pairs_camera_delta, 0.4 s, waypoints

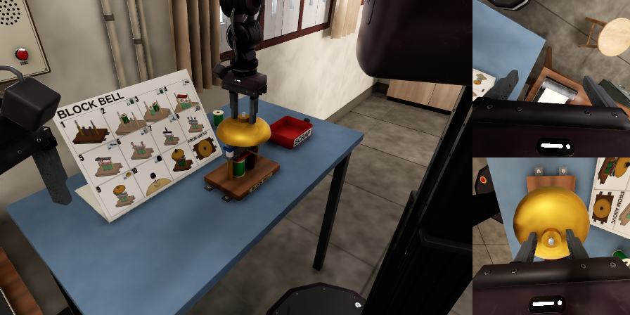R 20 -112 815, 0 83 55, -80 -33 50, 49. L -219 74 295, 0 83 56, -29 53 -79, 110. Base. Camera 1382, 0 -83 -56

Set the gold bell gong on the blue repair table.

R: position x=+0 y=+0 z=+0 grip=-24 | L: position x=+0 y=+0 z=+0 rotation rx=-0.1 ry=+0.0 rz=+0.0 | base forward=+0 left=+0 turn_left=+0.0
